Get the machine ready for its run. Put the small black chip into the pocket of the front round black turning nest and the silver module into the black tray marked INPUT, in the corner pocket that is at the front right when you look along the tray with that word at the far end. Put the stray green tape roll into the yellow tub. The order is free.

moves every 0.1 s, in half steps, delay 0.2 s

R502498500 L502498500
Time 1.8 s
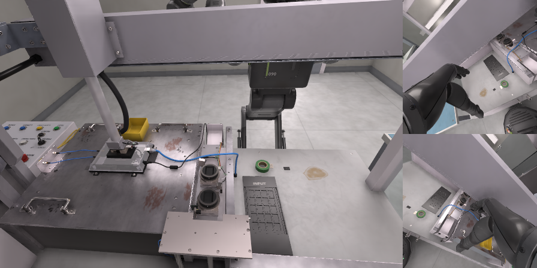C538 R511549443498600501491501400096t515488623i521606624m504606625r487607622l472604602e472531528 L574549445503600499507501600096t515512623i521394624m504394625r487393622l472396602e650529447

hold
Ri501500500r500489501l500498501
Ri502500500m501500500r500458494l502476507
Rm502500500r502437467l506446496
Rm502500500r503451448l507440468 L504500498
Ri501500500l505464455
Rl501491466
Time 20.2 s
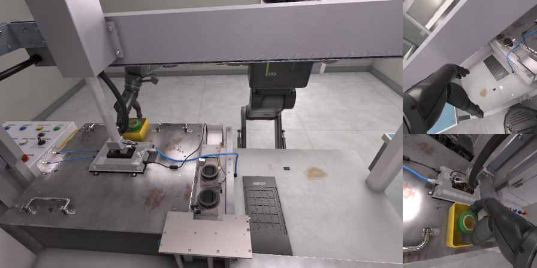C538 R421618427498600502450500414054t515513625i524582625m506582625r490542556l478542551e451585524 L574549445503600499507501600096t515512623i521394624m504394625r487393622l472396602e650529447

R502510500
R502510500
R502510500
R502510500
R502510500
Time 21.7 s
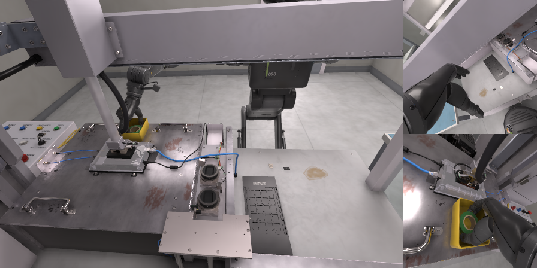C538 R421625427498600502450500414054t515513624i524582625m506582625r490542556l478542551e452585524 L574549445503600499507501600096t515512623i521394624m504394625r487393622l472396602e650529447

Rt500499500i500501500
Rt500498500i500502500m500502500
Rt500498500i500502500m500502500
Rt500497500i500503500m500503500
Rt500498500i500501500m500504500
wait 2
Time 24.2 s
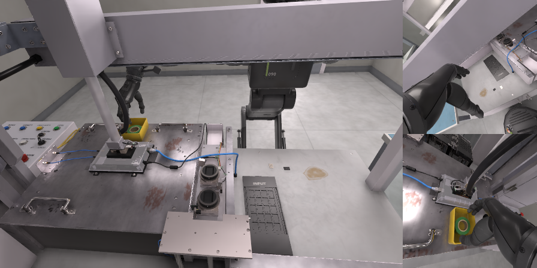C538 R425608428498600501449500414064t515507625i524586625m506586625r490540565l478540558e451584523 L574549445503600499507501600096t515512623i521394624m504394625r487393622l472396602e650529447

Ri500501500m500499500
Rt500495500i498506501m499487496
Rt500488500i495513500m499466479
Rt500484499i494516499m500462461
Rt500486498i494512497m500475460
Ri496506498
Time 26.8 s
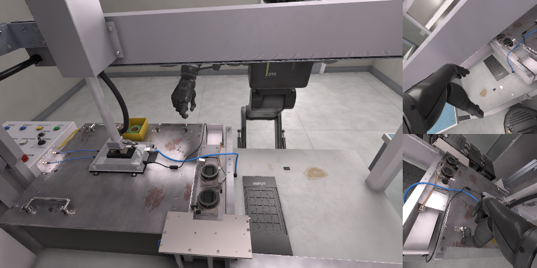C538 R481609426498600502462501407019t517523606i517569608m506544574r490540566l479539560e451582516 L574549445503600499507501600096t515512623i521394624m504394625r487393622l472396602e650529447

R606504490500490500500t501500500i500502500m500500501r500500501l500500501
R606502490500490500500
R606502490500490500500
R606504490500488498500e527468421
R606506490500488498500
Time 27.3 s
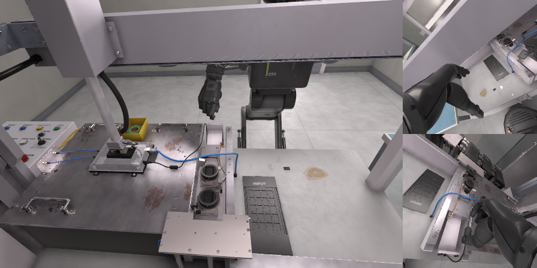C538 R506610424497600502471501404017t517524606i517569607m506544574r490540566l479539560e453576500 L574549445503600499507501600096t515512623i521394624m504394625r487393622l472396602e650529447

R604506491500490500500
R606512490500490500500
R603520489500490500500
R597530489500490500500
R596538491500490500500
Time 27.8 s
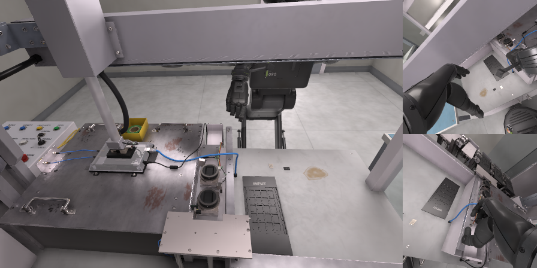C538 R531613421497600502479501402017t517524606i517569607m506544574r490540566l479539560e462569479 L574549445503600499507501600096t515512623i521394624m504394625r487393622l472396602e650529447

R590548492500492498500
R588554492500492498500e566512428
R585560490500494500500
R585560490500494500500
R583562490500494500500
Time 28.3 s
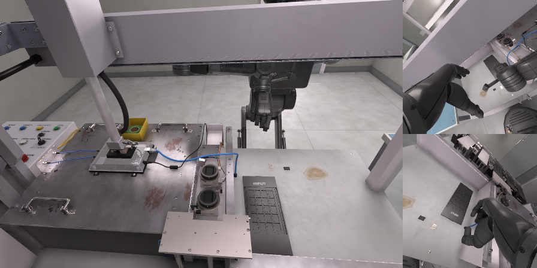C538 R553624419497600502486501401017t517524606i517569607m506544574r490540566l479539560e477570459 L574549445503600499507500600096t515512623i521394624m504394625r487393622l472396602e650529447

R581562491500492498500
R578568491
R570572492498494500500
R556580495498496500500
R544588498498496500500
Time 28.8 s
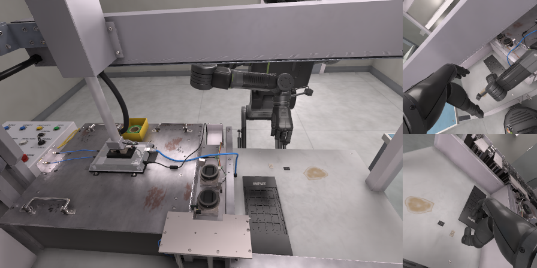C538 R573640416497600502491502400017t517524606i517569607m506544574r490540566l479539560e495577444 L574549445503600499507500600096t515512623i521394624m504394625r487393622l472396602e650529447

R528596499
R518596500
R510588501
R506574501
R502556502
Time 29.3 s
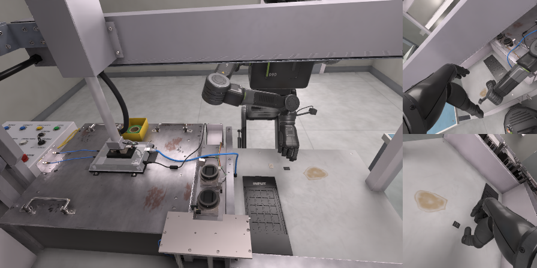C538 R581662415497600502493501400017t517524606i517569607m506544574r490540566l479539560e506591439 L574549445503600499507500600096t515512623i521394624m504394625r487393622l472396602e650529447

R502538502
R502520502
hold
hold
hold
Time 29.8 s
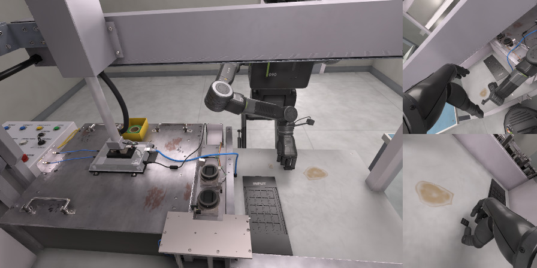C538 R582673415497600501493501400017t517524606i517569607m506544574r490540566l479539560e509599440 L574549445503600499507500600096t515512623i521394624m504394625r487393622l472396602e650529447

hold
hold
R498496502
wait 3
R500502500
R500508500
R502514498500498500500
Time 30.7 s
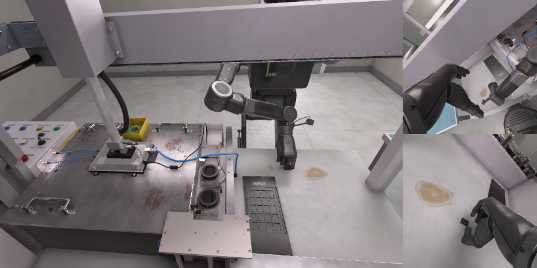C538 R581673415497600501493501400017t517524606i517569607m506544574r490540566l479539560e508599440 L574549445503600499507500600096t515512623i521394624m504394625r487393622l472396602e650529447

R502516498
R502518496
R500516498500500498500
R500512498
R498508498
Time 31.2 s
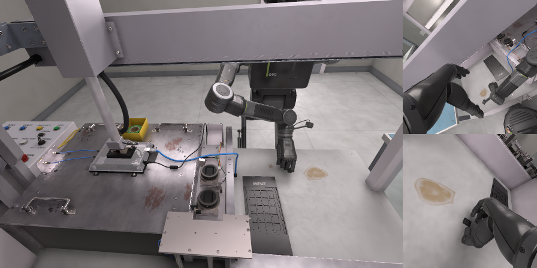C538 R581677414497600501494501400017t517524606i517569607m506544574r490540566l479539560e509601440 L574549445503600499507500600096t515512623i521394624m504394625r487393622l472396602e650529447

R500504500
hold
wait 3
R500500502
R500502502
hold
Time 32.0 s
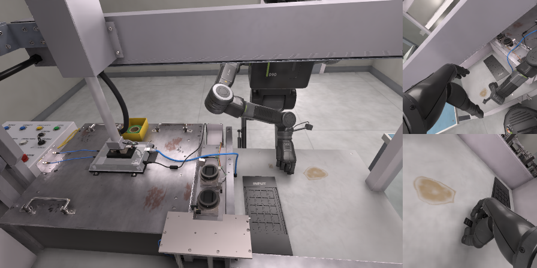C538 R581679414498600501494501400017t517524606i517569607m506544574r490540566l479539560e509602440 L574549445503600499507500600096t515512623i521394624m504394625r487393622l472396602e650529447

R502502502
hold
R500502502
hold
R500502502
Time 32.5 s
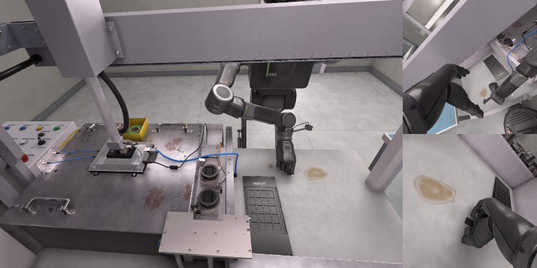C538 R581680414498600501494501400017t517524606i517569607m506544574r490540566l479539560e509603440 L574549445503600499507500600096t515512623i521394624m504394625r487393622l472396602e650529447

hold
Ri499500501
R500500502
Ri499500502
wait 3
Rt500505500i500495500
hold
R500500502i501495500
Rt500502500i500496500
Ri500496501
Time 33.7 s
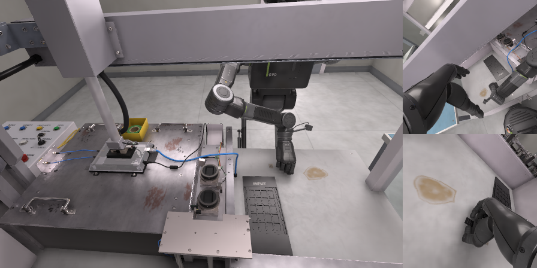C538 R581680414498600501494501400010t517528606i518564607m506544574r490540566l479539560e509603440 L574549445503600499507500600096t515512623i521394624m504394625r487393622l472396602e650529447

Rt500502500i500496500
Rt500503500i500496500
Rt500504500i500495500
Rt500502500i500500501
Rt500502499i500498499m500500499r500500499l500500499
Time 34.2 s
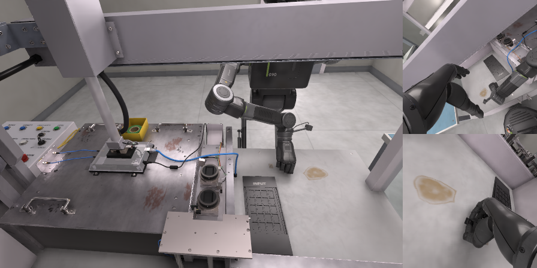C538 R581680414498600501494501400005t517531607i518560608m506544574r490540566l479539560e509603440 L574549445503600499507500600096t515512623i521394624m504394625r487393622l472396602e650529447

Rt501503498i501497498m500500497r500500497l500500497
Rl501500497
Rt501504498i501495498m500500497r500500497
Rm500500497r500500497l501501498
Rm500500497r500500497l500500498
Rm500500497r500500497l500500498
Rm500500497r500500497l500500498
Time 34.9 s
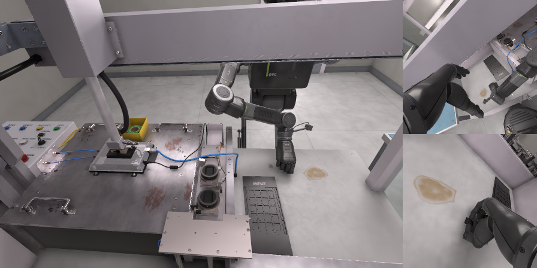C538 R581680414498600501494501400004t518532606i518560608m506544570r490540562l479540556e509603440 L574549445503600499507500600096t515512623i521394624m504394625r487393622l472396602e650529447

hold
Rt500503498m500501498r500501498l500501498
hold
hold
Rm500500499r499502499l500501500
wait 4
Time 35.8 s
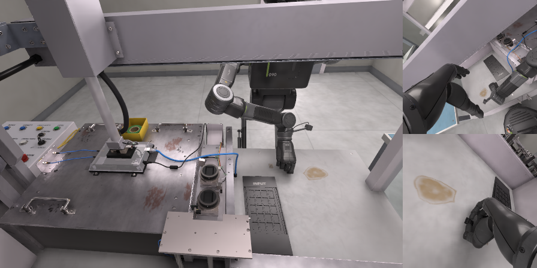C538 R581680414498600501494501400005t518532606i518560608m506545564r490542557l478541552e509603440 L574549445503600499507500600096t515512623i521394624m504394625r487393622l472396602e650529447

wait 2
R500490502
R500482502
R500476500
R500478502
R500478502
R500476500
R500476500
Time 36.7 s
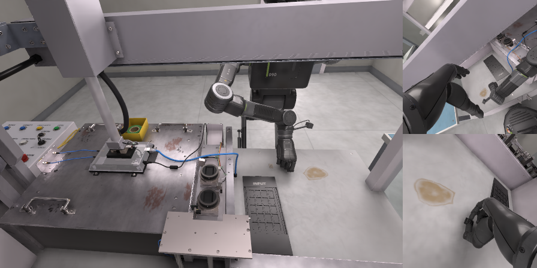C538 R581677414498600501494501400005t518532606i518560608m506545564r490542557l478541552e508601440 L574549445503600499507500600096t515512623i521394624m504394625r487393622l472396602e650529447

R500478502
R500478502
R500478502
R500484502
hold
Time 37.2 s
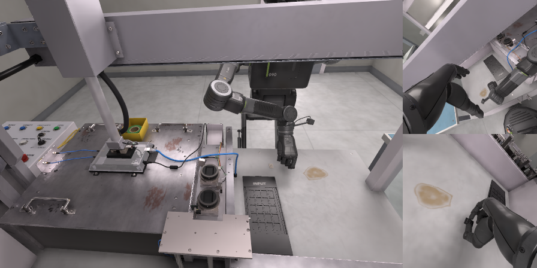C538 R581672414498600501494501400005t518532606i518560608m506545564r490542557l478541552e508598440 L574549445503600499507500600096t515512623i521394624m504394625r487393622l472396602e650529447

hold
hold
R500488500
R500474498500502500500
R497456494500506500500
R495446492500508500500
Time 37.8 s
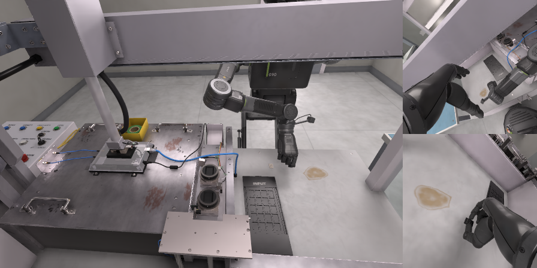C538 R581669414498600501494501400005t518532606i518560608m506545564r490542557l478541552e507597440 L574549445503600499507500600096t515512623i521394624m504394625r487393622l472396602e650529447

R493438487500512500500
R490432483500514500500
R486430479500520502500
R480432474498522502500
R475438468500526500500
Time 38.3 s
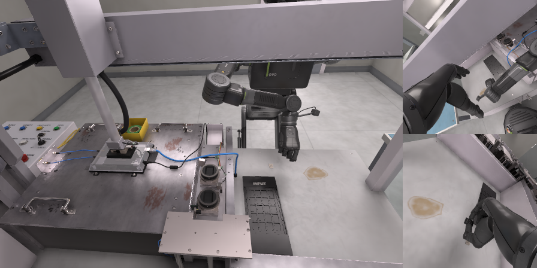C538 R580657411498600502486501401005t518532606i518560608m506545564r490542557l478541552e506589439 L574549445503600499507500600096t515512623i521394624m504394625r487393622l472396602e650529447

R473444464500528500500
R471448464500530500500
R471450463500530500500
R469452463500530500500
R467452463500530502500
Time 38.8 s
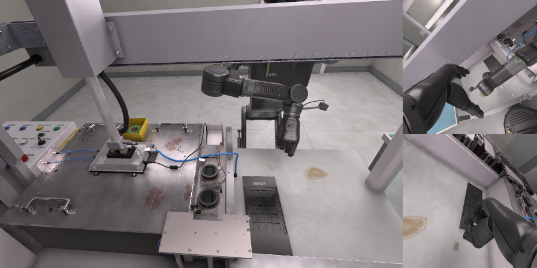C538 R574643403498600502465501406005t518532606i518560608m506545564r490542557l478541552e505582439 L574549445503600499507500600096t515512623i521394624m504394625r487393622l472396602e650529447

R465456463498530502500
R462460461498530500500
R458466460500530500500
R454468460500530500500
R452472458500530502500
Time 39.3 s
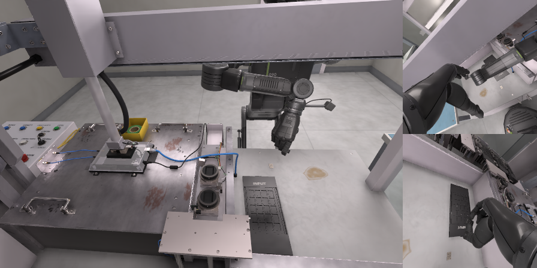C538 R566632393499600502443501418005t518532606i518560608m506545564r490542557l478541552e505577440 L574549445503600499507500600096t515512623i521394624m504394625r487393622l472396602e650529447

R450474458498530500500
R450478458500530500500
R448478457500530500500
R448478457500530502500
R448478459498530502500
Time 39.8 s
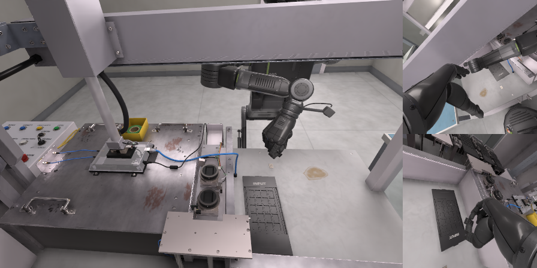C538 R554626383500600502424501434005t518532606i518560608m506545564r490542557l478541552e505574440 L574549445503600499507500600096t515512623i521394624m504394625r487393622l472396602e650529447

R448478460498530500500
R446480463498530500500
R443482469500530500500
R439486473500530502500
R434488480500530500500
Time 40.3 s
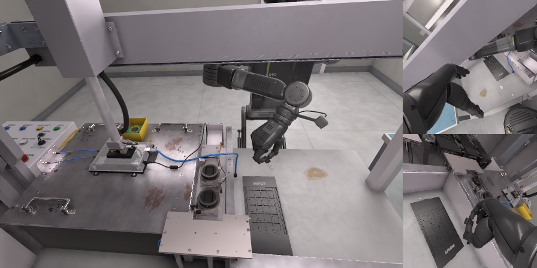C538 R541621372500600503410501456005t518532606i518560608m506545564r490542557l478541552e507573440 L574549445503600499507500600096t515512623i521394624m504394625r487393622l472396602e650529447

R430492486498530500500
R429494492498530500500
R427496495500528502500
R425496497500528502500
R426498499500526502500
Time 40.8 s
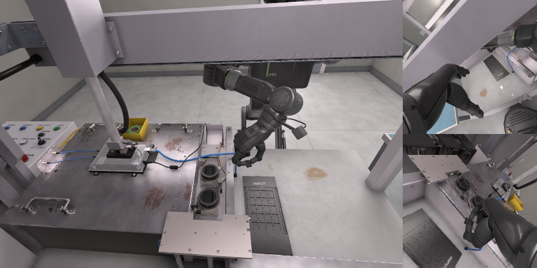C538 R525619367501600503402501479005t518532606i518560608m506545564r490542557l478541552e507573440 L574549445503600499507500600096t515512623i521394624m504394625r487393622l472396602e650529447

R428498501498524500500
R430500502498520500500
R436500504500518500500
R446502505500514502500
R462500503500510500500
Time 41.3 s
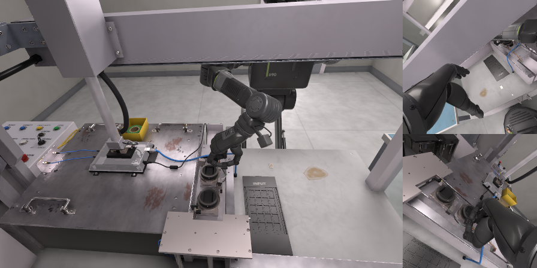C538 R507619366501600502400501500005t518532606i518560608m506545564r490542557l478541552e504574441 L574549445503600499507500600096t515512623i521394624m504394625r487393622l472396602e650529447

R472500505
R486498503500502500500
hold
R502496502
hold
